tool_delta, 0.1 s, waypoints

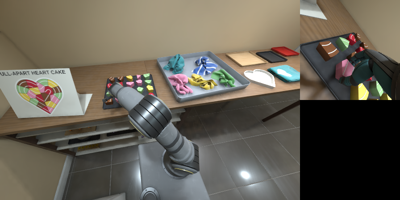R -216 551 444, 0 100 0, -33 0 94, 40, tips 12 11 105, 18 64 106, 3 64 105. Base. Head -10 52. Camera 596, 0 79 62, 100 0 0

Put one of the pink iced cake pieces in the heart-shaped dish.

R498501471500500501485t500506499i500497499m500500499 B499499500
